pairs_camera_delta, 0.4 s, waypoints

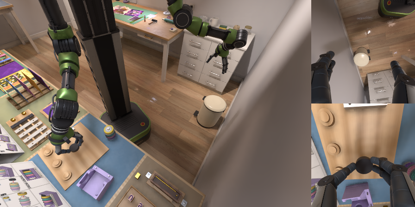R -400 210 698, -3 65 76, 59 -60 54, 33, tips 0 -24 144, 12 25 146, -12 27 147. L 428 -267 1024, -3 65 76, -59 -63 51, 126, tips 0 75 145, 12 -74 147, -12 -74 147. Base. Camera 761, 3 -65 -76

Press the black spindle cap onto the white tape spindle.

R: position x=+96 y=-76 z=+11 rotation rx=+1.0 ry=+1.9 rz=+0.5 grip=-15 thumb thumb_x=+0 thumb_y=+20 thumb_z=-7 index index_x=+0 index_y=-17 index_z=-5 middle middle_x=+0 middle_y=-19 middle_z=-6 | L: position x=+0 y=+0 z=+0 rotation rx=+0.0 ry=+0.0 rz=+0.0 | base forward=+0 left=+0 turn_left=+0.0
